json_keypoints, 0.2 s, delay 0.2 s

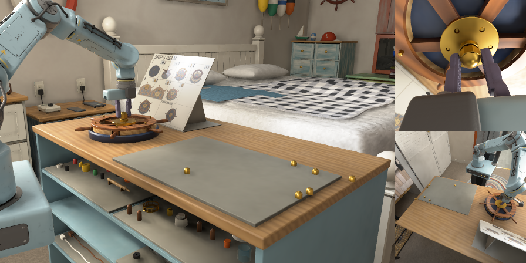R 532 415 75, -1 -1 -100, -100 -10 1, 27. Base. Camera 95 -767 332, 51 82 -25, 85 -53 1
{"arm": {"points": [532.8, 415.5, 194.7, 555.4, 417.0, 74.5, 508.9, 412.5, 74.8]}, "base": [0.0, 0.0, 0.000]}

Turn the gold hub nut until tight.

{"arm": {"points": [530.2, 405.5, 194.6, 537.7, 398.3, 74.7, 522.3, 410.9, 74.6]}, "base": [0.1, 0.0, 0.000]}
